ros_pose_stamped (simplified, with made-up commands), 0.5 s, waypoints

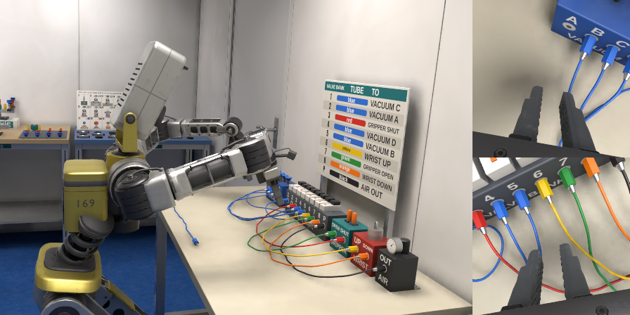R 528 22 97, 38 -7 -92, -20 -98 -1, 21. L 530 341 96, 36 8 -93, 20 -98 0, 21. Base. Camera -87 -1348 521, 31 93 -19, 95 -31 6
right_pose: {position: {x: 0.5284, y: 0.0224, z: 0.0967}, orientation: {x: 0.975, y: -0.101, z: 0.195, w: 0.017}}
right_gripper: {position: 0.0206}
left_pose: {position: {x: 0.5300, y: 0.3414, z: 0.0957}, orientation: {x: -0.977, y: -0.100, z: -0.186, w: 0.021}}
left_gripper: {position: 0.0205}
base: {forward: 0.0000, left: 0.0000, turn_left: 0.000}

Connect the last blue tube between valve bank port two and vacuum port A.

right_pose: {position: {x: 0.4380, y: 0.0069, z: 0.0975}, orientation: {x: 0.940, y: -0.284, z: 0.183, w: 0.054}}
right_gripper: {position: 0.0246}
left_pose: {position: {x: 0.4402, y: 0.3717, z: 0.0962}, orientation: {x: -0.941, y: -0.284, z: -0.175, w: 0.055}}
left_gripper: {position: 0.0246}
base: {forward: -0.0001, left: 0.0000, turn_left: 0.000}
